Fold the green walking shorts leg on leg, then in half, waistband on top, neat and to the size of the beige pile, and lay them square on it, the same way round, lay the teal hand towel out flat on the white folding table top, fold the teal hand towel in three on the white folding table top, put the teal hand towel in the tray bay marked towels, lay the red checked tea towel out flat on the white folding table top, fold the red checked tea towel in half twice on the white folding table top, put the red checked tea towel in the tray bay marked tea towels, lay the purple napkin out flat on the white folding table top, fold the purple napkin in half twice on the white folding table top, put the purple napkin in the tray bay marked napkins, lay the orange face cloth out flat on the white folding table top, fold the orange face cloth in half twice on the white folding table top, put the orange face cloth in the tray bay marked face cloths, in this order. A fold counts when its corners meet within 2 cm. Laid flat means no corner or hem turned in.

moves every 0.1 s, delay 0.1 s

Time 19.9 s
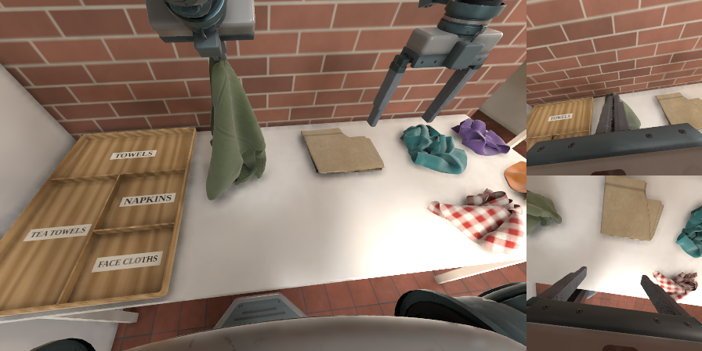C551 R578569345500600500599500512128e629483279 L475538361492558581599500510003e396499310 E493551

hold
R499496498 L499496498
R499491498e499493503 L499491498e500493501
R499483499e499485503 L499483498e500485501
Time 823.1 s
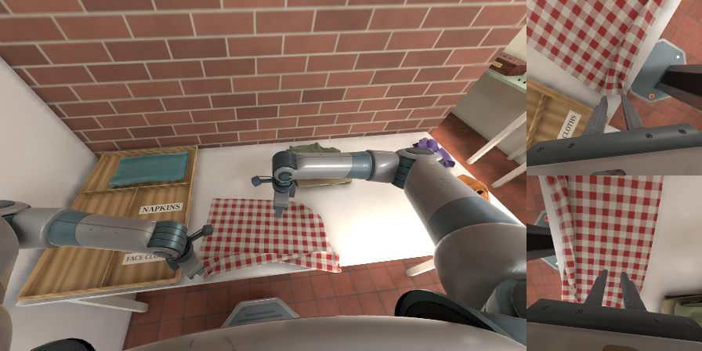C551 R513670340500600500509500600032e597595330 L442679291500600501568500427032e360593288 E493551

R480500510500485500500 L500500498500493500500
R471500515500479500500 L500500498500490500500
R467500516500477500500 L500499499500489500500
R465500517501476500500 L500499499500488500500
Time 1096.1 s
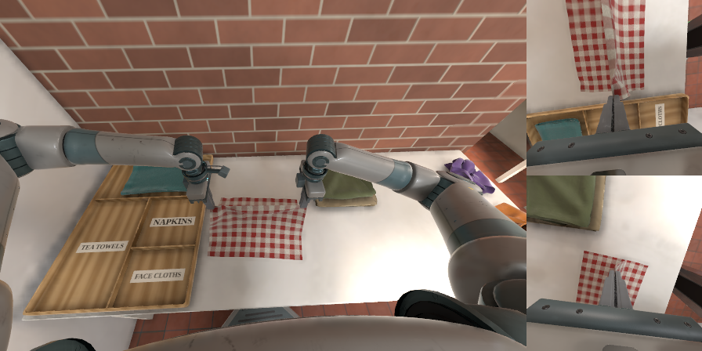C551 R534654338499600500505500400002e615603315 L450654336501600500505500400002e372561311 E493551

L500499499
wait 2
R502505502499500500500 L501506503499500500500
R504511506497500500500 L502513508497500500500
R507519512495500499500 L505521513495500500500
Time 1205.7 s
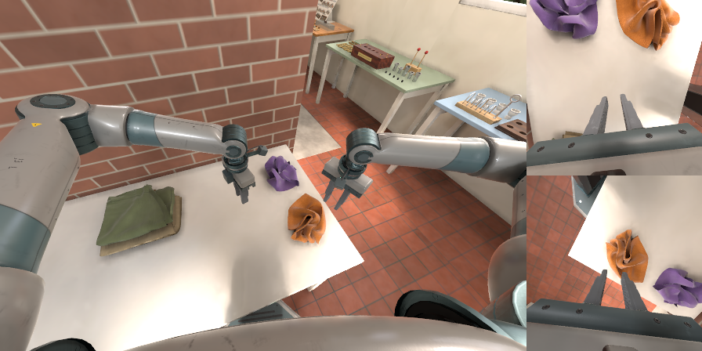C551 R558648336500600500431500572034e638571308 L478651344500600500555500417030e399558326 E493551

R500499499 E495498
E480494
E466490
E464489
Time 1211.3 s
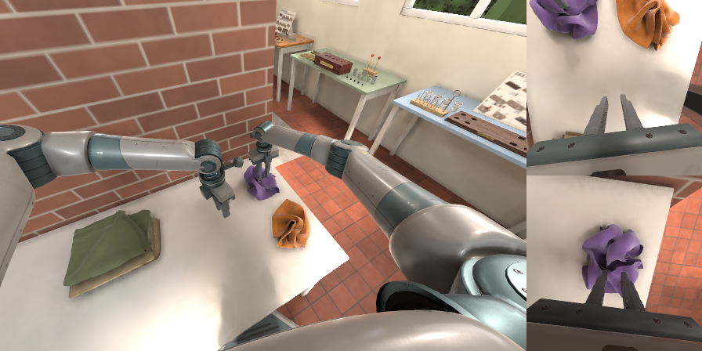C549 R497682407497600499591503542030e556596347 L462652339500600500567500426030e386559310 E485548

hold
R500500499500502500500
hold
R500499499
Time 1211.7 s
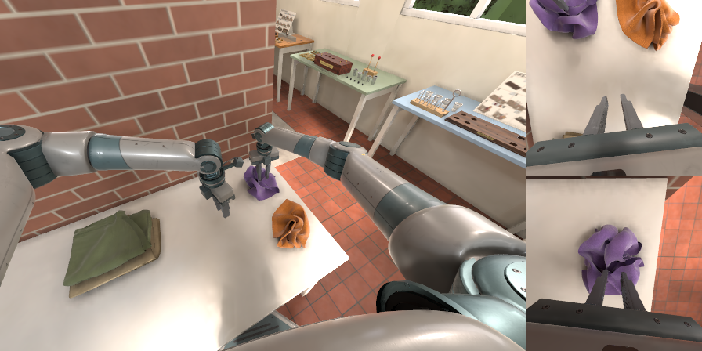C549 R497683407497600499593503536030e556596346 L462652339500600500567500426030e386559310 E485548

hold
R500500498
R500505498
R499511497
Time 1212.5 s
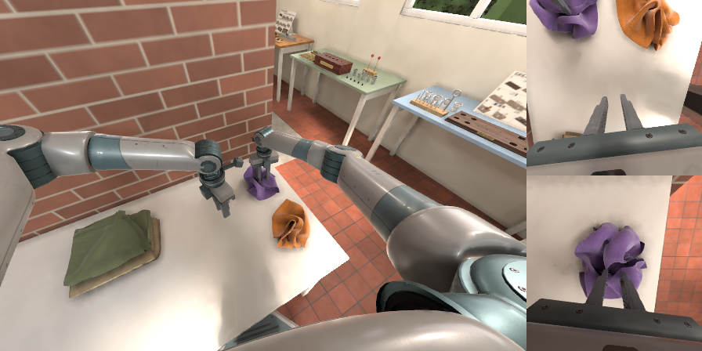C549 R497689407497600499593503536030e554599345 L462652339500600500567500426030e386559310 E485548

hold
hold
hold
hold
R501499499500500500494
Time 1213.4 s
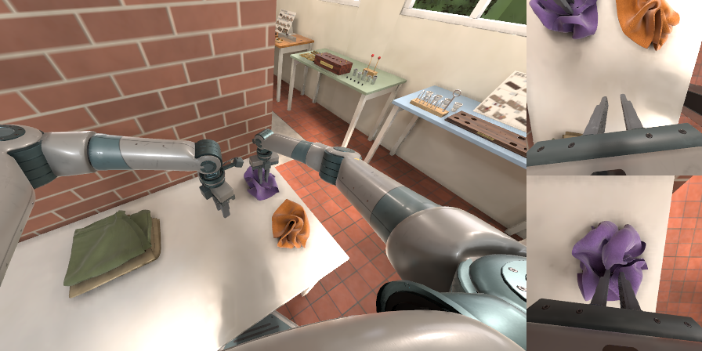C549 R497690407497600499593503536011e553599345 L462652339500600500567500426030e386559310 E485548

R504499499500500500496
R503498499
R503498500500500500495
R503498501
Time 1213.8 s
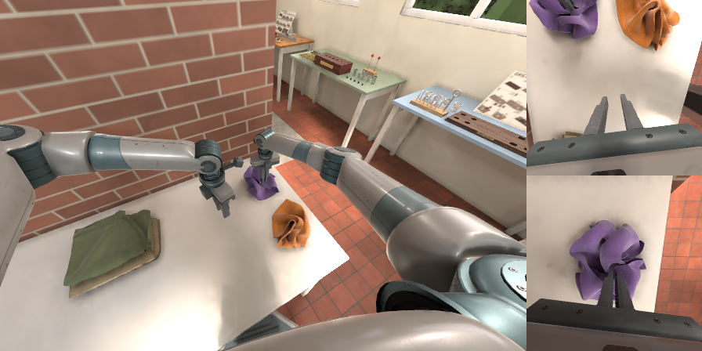C549 R499691407497600499593503536002e554599345 L462652339500600500567500426030e386559310 E485548

R503498501
hold
hold
hold
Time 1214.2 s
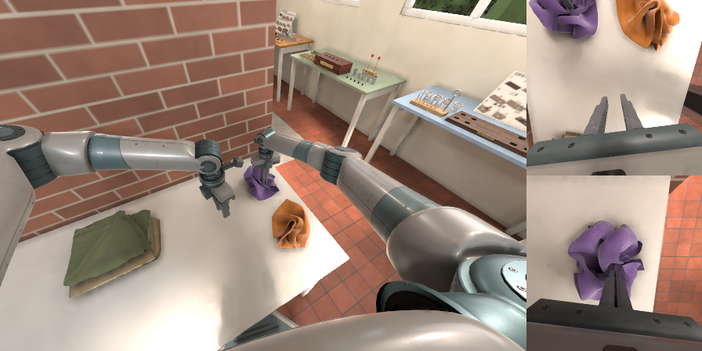C549 R499690408497600498593503536002e554599345 L462652339500600500567500426030e386559310 E485548

R501498498
hold
hold
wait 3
R501491499
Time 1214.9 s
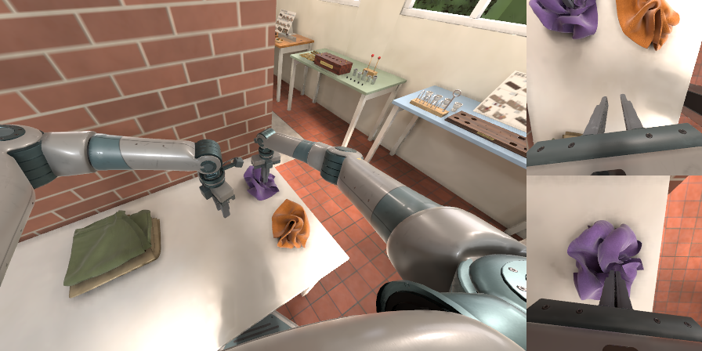C549 R499690407497600499593503536002e554599345 L462652339500600500567500426030e386559310 E485548

R502481500
R503469501
R505461501
R508456502e515479508
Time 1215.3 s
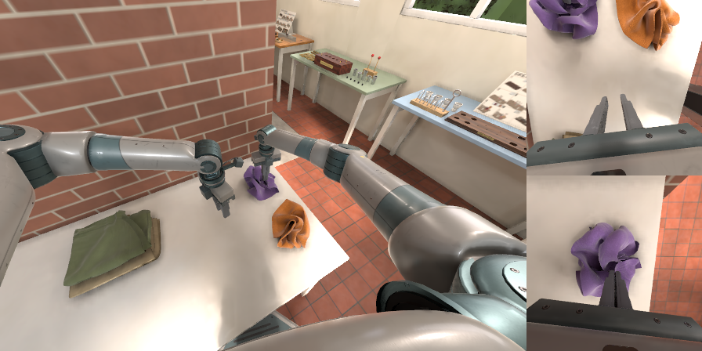C549 R500683408497600499593503536002e558596346 L462652339500600500567500426030e386559310 E485548

R510454502500500500500e516477508
R511460501
R510467500
R507479499
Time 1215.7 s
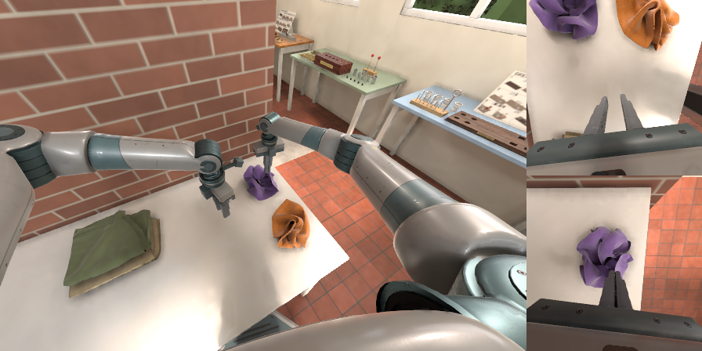C549 R503672409497600499593503536002e563591348 L462652339500600500567500426030e386559310 E485548

hold
R501494498
hold
hold
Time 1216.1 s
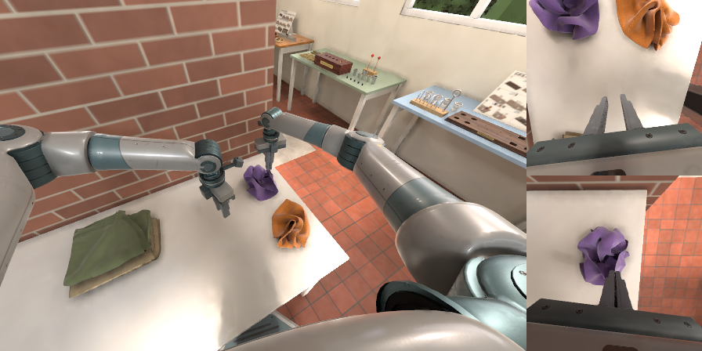C549 R504668409497600499593503536002e565589349 L462652339500600500567500426030e386559310 E485548

hold
hold
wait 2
R499487498501500500500 L492499497501499499500
R497473498503500501500 L483498494502498499505
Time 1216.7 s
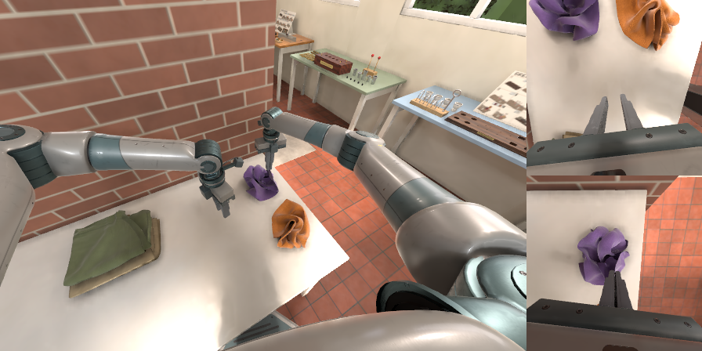C549 R504667409497600499593503536002e566589349 L461652339500600500567500426030e385559310 E485548

R493456496505500501500 L472497491503496498500
R490445493506500502500 L465497488504495498500
R487438492506500502500e511474506 L461496487504494497500
R487435491506500502500 L460496488504494497500
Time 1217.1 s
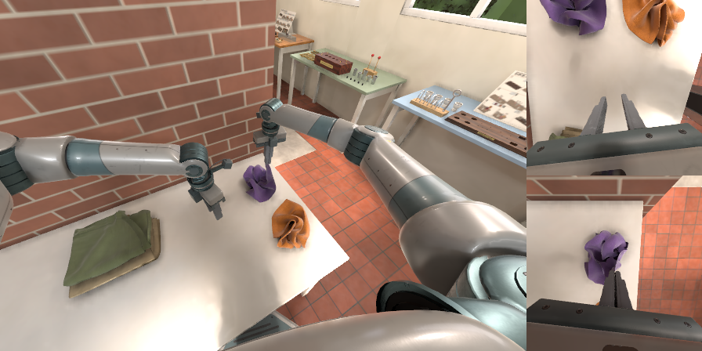C549 R502655408496600504593503536002e569585349 L453651337502600503570501429035e378559305 E485548

R486436489506500502500 L462495489504493497500
R486436488506500502500 L463495489504494497500
R484436486507499503500 L464494490504495497500e464496466
R483436483508499505500 L464494491504497496505e465495464
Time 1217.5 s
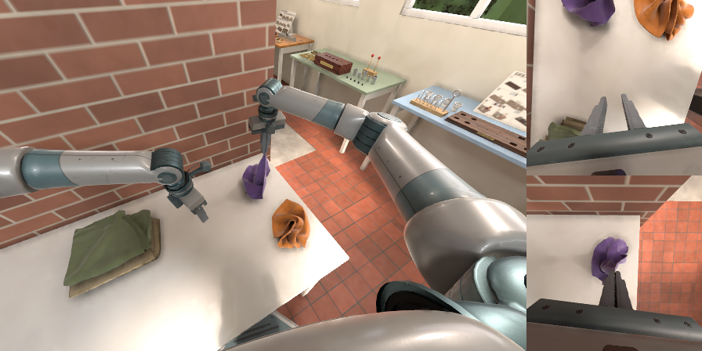C549 R497633405493599512593502537002e574575351 L440650333505599509575502434035e363559292 E485548

R482438479509498506500 L464494491504498496500
R482440476510498506500 L464495491504498496500
R479442472510498506500 L465496491504498496500
R478442470510498507500e502479502 L466497491504499495500
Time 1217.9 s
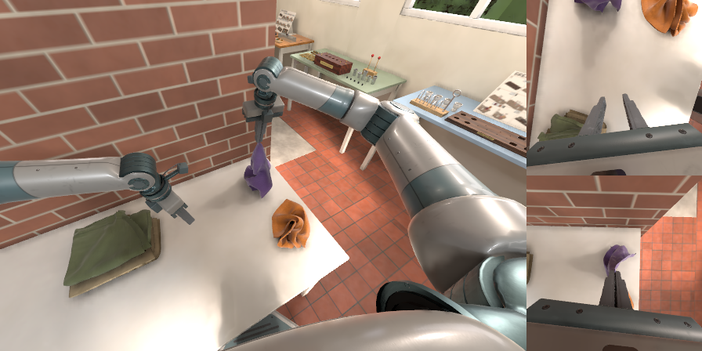C549 R492616399487597521592504538002e577570352 L430648331509599513577501436040e355557283 E485548

R477445469509498507500e501479502 L468497492504499495500
R477446469509497507500 L469496493503499496500
R478448468510497507500 L472496494503498496500
R478448467510496507500 L475496495503498496504
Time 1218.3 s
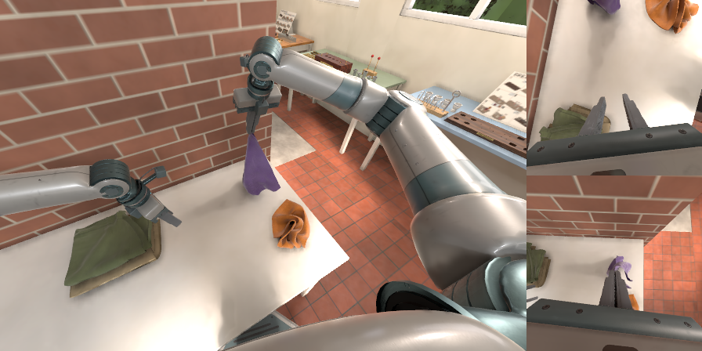C549 R485599390480593531591506541002e578564353 L420648329514598517577500437040e346558271 E485548

R477449466510496506500 L477496496503498495500
R476449464511495506500 L478496496503499495500
R476449463511494506500 L478496497503498496500
R476449462511494506500 L479496497503498496500
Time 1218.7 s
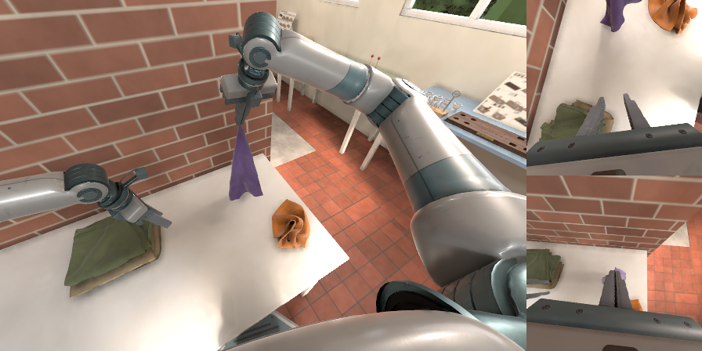C549 R477584380472587541589507546002e576557354 L413647328519596520579497438044e341558260 E485548

R475450461511494506500 L482496497503498496500
R474450460511494506500e478472503 L484496497503498495500
R474450460511494506500e476470502 L486496497503498495500
R475450461511494506500e477469501 L487496498503498496500
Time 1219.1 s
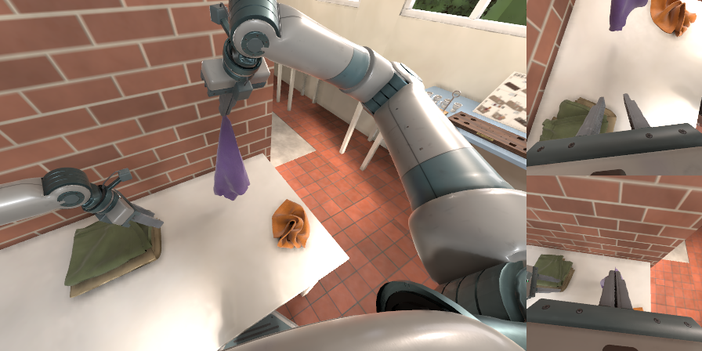C549 R469568368464579549585507552002e570550355 L407647327523595523580495440044e338559251 E485548

R480458466509495506500e480473499 L490496498502499497500
R484467472507496505500e487474498 L494496499502499497500
R491480482505497503500e494481498
R496489490 L500498500
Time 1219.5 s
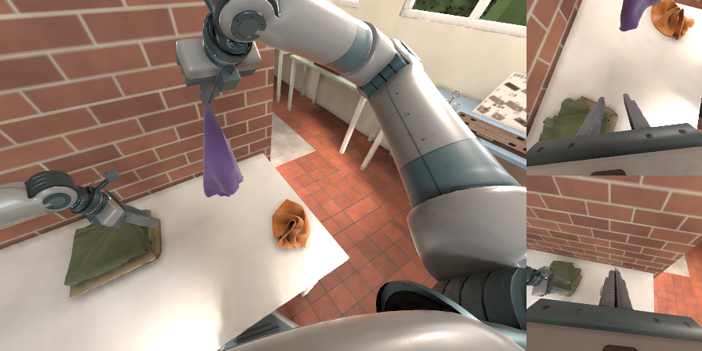C549 R463555358457572555582506557002e563540355 L404645327526593526580494441044e336558246 E485548

hold
hold
hold
hold
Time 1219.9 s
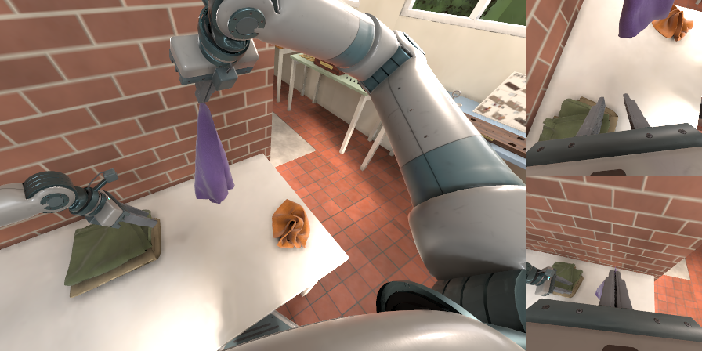C549 R462554357456571555581506558002e562536354 L403645327527593526580493441044e336559245 E485548

R502499498
L502499499
L503499499
hold
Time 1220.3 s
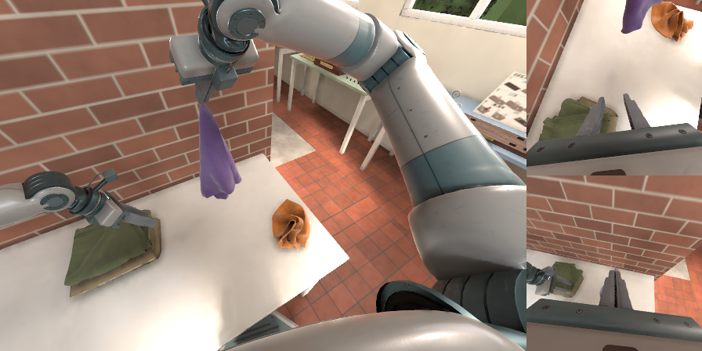C549 R462554357456571555581506558002e562536354 L403645327527593526580493441044e336559245 E485548

hold
hold
hold
hold
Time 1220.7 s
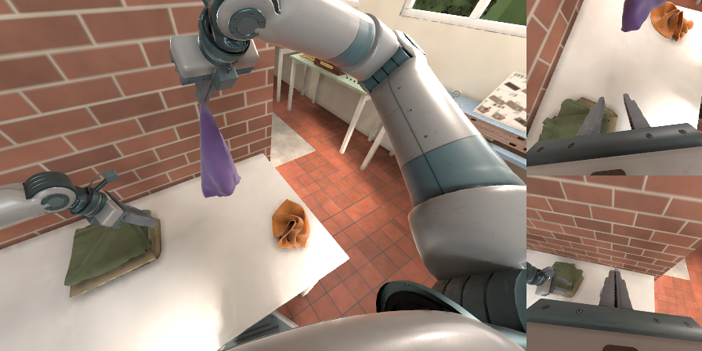C549 R462554357456571555581506558002e562536354 L403645327527593526580493441044e336559245 E485548

hold
hold
hold
hold
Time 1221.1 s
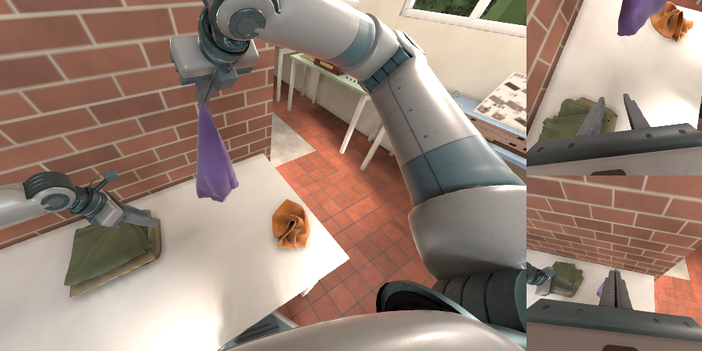C549 R462554357456571555581506558002e562536354 L403645327527593526580493441044e336559245 E485548

hold
hold
hold
hold
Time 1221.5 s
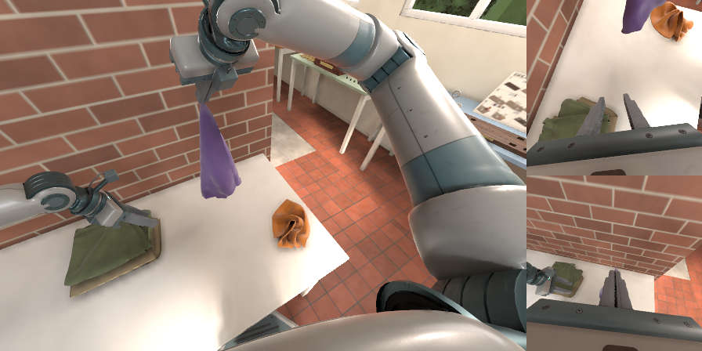C549 R462554357456571555581506558002e562536354 L403645327527593526580493441044e336559245 E485548

hold
hold
hold
hold
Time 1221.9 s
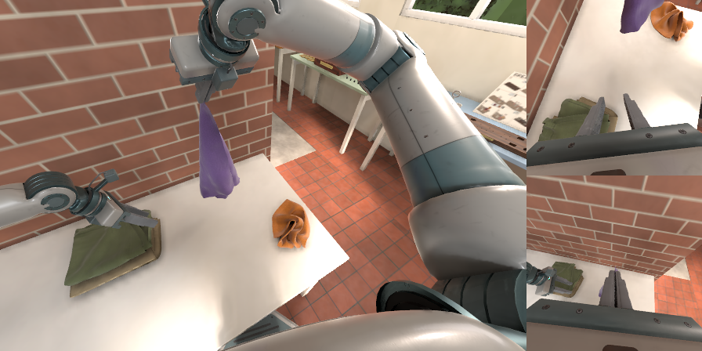C549 R462554357456571555581506558002e562536354 L403645327527593526580493441044e336559245 E485548

E504499
E522496
E547492
E565489
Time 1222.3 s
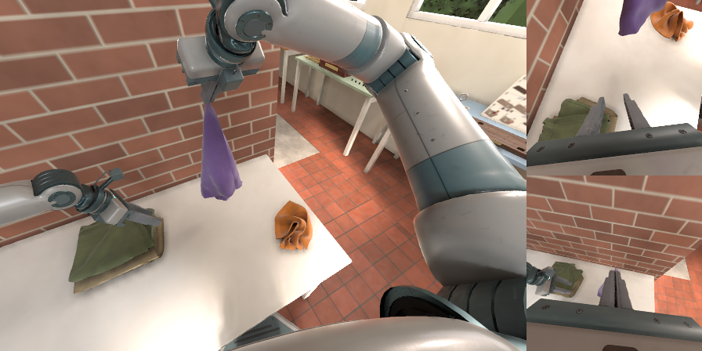C548 R471554359460571558585506552002e572537349 L411646334529593524576493435044e337559257 E489547

E563489
hold
hold
hold
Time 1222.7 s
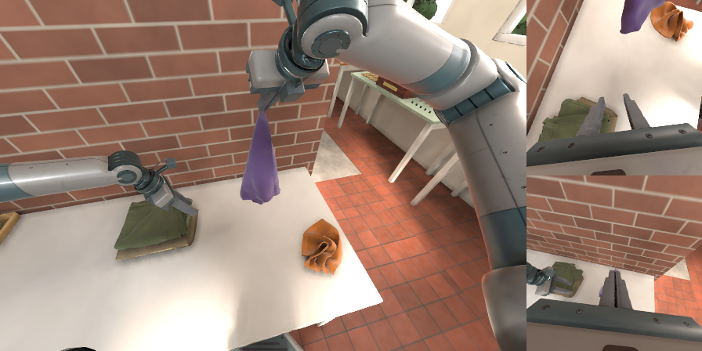C546 R499555361473571565594506532002e595537330 L435646350533593518560493420044e347560290 E501545

hold
hold
hold
hold
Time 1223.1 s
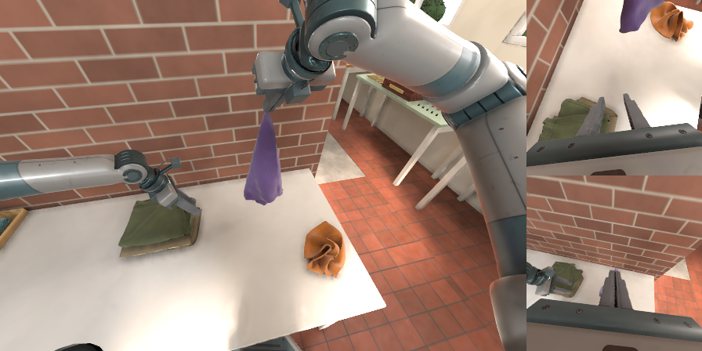C546 R500555361474571566595506532002e596537329 L436646350533593517560493420044e347560291 E502545

hold
hold
hold
hold
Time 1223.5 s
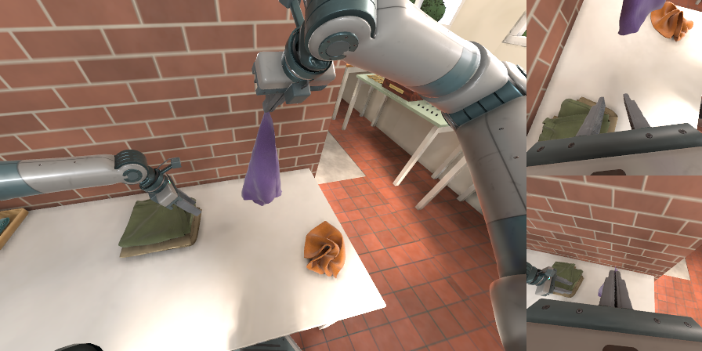C546 R500555361474571566595506532002e596537329 L436646350533593517560493420044e347560291 E502545

hold
hold
hold
hold
hold
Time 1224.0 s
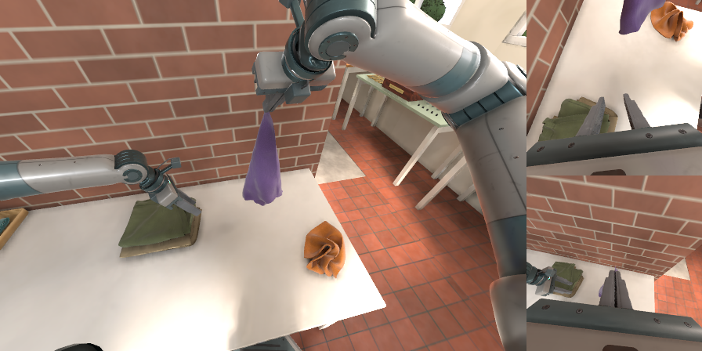C546 R500555361474571566595506532002e596537329 L436646350533593517560493420044e347560291 E502545

hold
hold
hold
L503495499502502497500
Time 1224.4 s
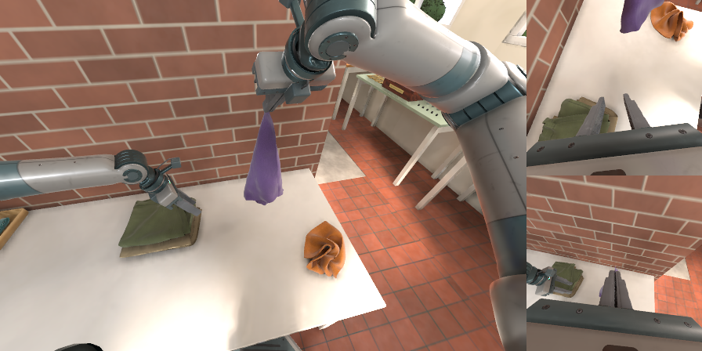C546 R500555361474571566595506532002e596537329 L436646350533593517560493420044e347560291 E502545

L506491500503503493500
L509487500505506488500
L511484501507507484500
L511481501508508482500
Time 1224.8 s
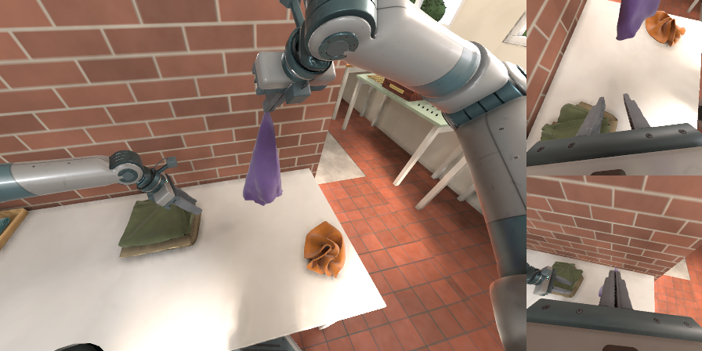C546 R500555361474571566595506532002e596537329 L438644350541589519556491417044e346560288 E502545

L511480500509508481500
L512479500509508481500
L512479500510508480500
L512479500510508480500
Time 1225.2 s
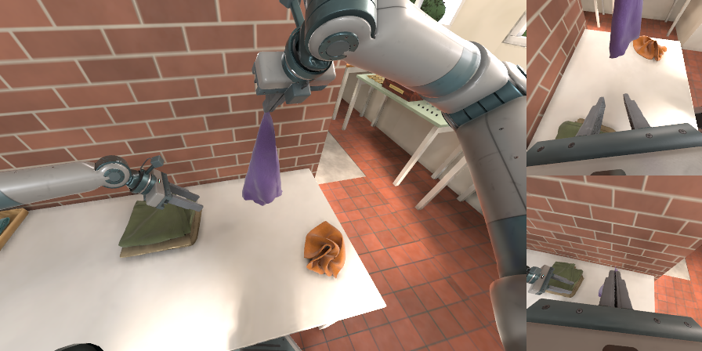C546 R500555361474571566595506532002e596538330 L441639350560577521546489412044e342562281 E502545

L512479501510508480500
L513479501511508481500
L513479502511507481500
L513478501511507481500
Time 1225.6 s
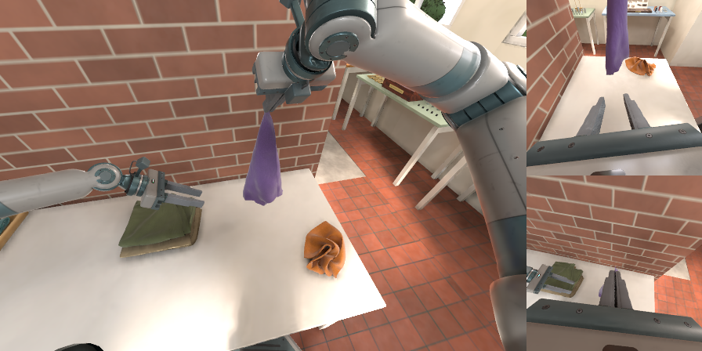C546 R500555361474571566595506532002e596538330 L445632351578558523534490407044e340567274 E502545

L513478501512507481500
L513477500512507481500
L513478499512507481500
L512481499510506484500
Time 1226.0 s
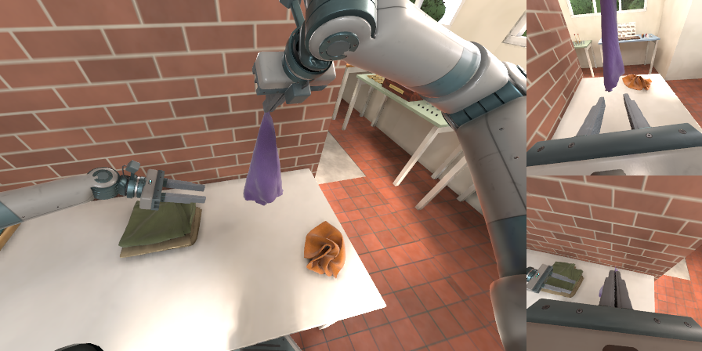C546 R500555361474571566595506532002e596538330 L449625351590539522526496403044e340573272 E502545

L509485499508504487500
L506489499505503491500
L503494499503501495500
hold
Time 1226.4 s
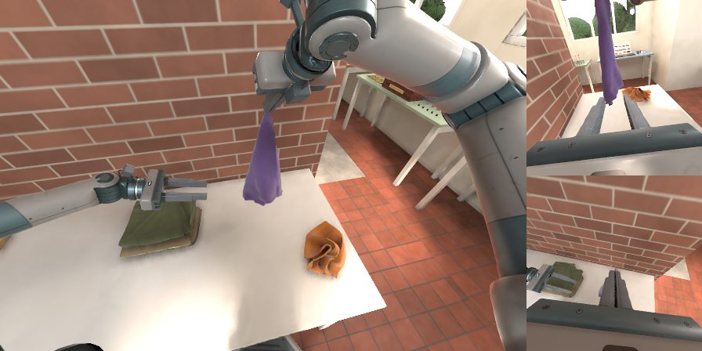C546 R500555361474571566595506532002e596538329 L451622351594527521521499402044e340578271 E502545

hold
hold
hold
R501499500498502503500 L502499498
R500500501496505506500 L502499497500499500500e500505498
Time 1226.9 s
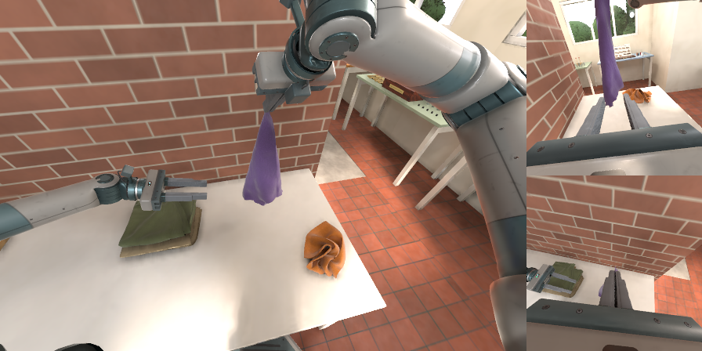C546 R500555361474571566595506532002e596538330 L451621351594526521522500402044e340579271 E502545

R500500503493509510500 L503499496500497500500e499506495
R499501505491512513500 L503500496500496501500e499506493
R499500506490514515500 L503500496500496501500e499505494
R499500506490514516500 L503500496500496501500e499504494
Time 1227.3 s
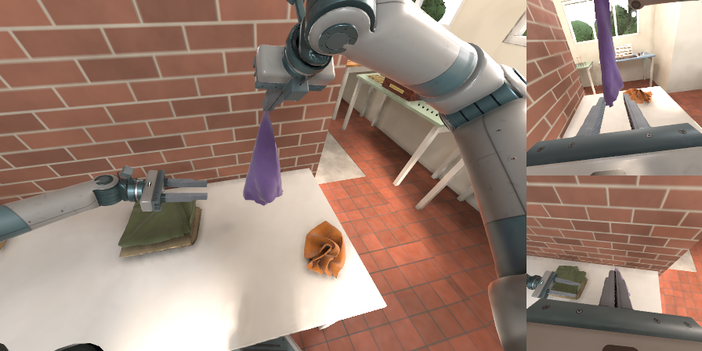C546 R500555363472573563596518522002e595540330 L451621351594526523524500403044e340580269 E502545

R500501506489515516500 L503500496500496500500e499504494
R500502507489515516500 L503499497500495500500e499504494
R500501507489515516500 L503500497500495500500e499504495
R499501507489515515500 L502499497500495501500e499504495
